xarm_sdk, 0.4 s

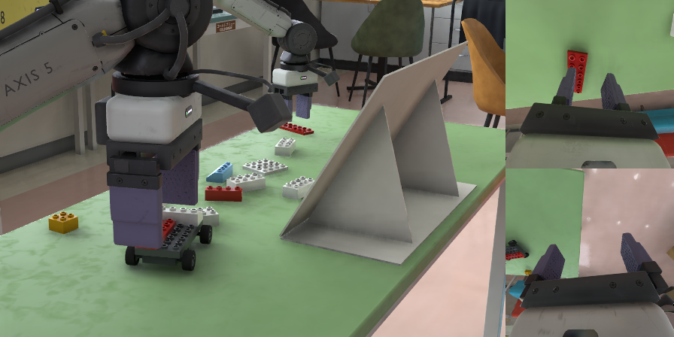R 401 -382 921, 0 0 -100, 0 -100 0, 94. L 350 760 747, 0 -1 -100, -63 -78 1, 44. Base. Camera 602 -986 1151, -19 94 -29, 98 20 2
right.set_servo_cartesian([401.3, -381.8, 921.0, 179.9, 0.0, 0.0])
right.set_gripper_position(850)
left.set_servo_cartesian([349.9, 759.9, 746.5, 179.5, -0.5, -39.1])
left.set_gripper_position(394)
base.move(0.0, 0.0, 0.0)

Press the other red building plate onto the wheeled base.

right.set_servo_cartesian([401.2, -381.8, 921.0, 179.9, 0.0, 0.0])
left.set_servo_cartesian([347.1, 790.0, 730.3, 179.8, 0.0, -37.1])
base.move(0.0, -0.2, 0.0)
